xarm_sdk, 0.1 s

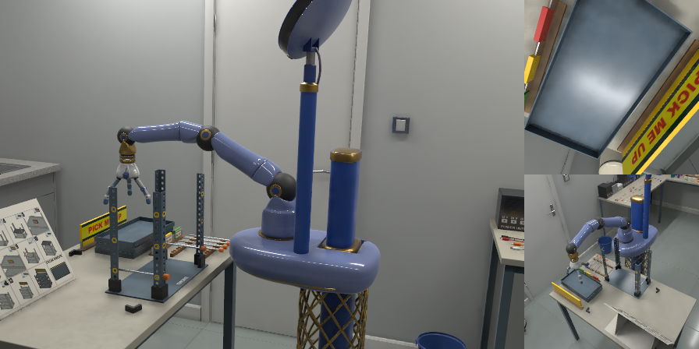R 683 19 192, 0 0 -100, 100 -2 0, 142, tips 0 -92 140, 79 46 141, -79 46 141. Base. Camera -501 1840 738, 32 -93 -20, -94 -33 3
arm.set_servo_cartesian([682.8, 19.0, 191.7, 180.0, 0.1, 88.7])
arm.set_gripper_position(850)
arm.move_thumb(0.0, -91.8, 140.5)
arm.move_index(79.2, 45.8, 140.7)
arm.move_middle(-79.3, 45.9, 140.8)
base.move(0.0, 0.0, 0.0)

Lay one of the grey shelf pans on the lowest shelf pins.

arm.set_servo_cartesian([688.9, 11.7, 172.6, 179.6, 0.2, 88.6])
arm.move_index(79.5, 45.9, 140.5)
arm.move_middle(-79.6, 45.9, 140.3)
base.move(0.0, -0.1, 0.0)
